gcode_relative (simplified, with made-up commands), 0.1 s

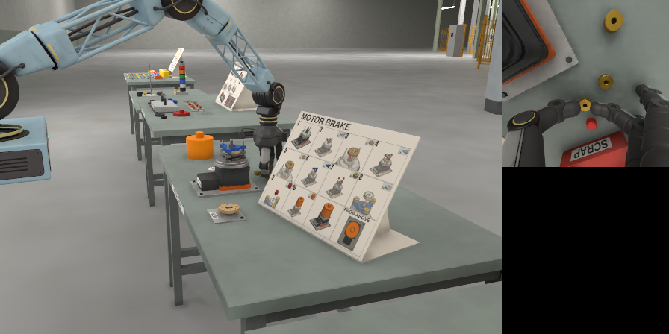R 852 214 17, 0 0 -100, 60 80 1, 14, tips 0 -20 159, 30 96 175, 0 18 161, -30 103 173. Base. Camera 186 -1097 472, 40 87 -28, 91 -42 0

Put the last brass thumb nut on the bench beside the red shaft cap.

G91 G1 X-0.5 Y0.0 Z0.5 A0.0 B0.0 C0.0 S0.1
M100 (thumb) 0.0 -5.9 2.9
M100 (middle) 0.0 7.1 3.1
M100 (ring) 0.0 -2.6 0.8
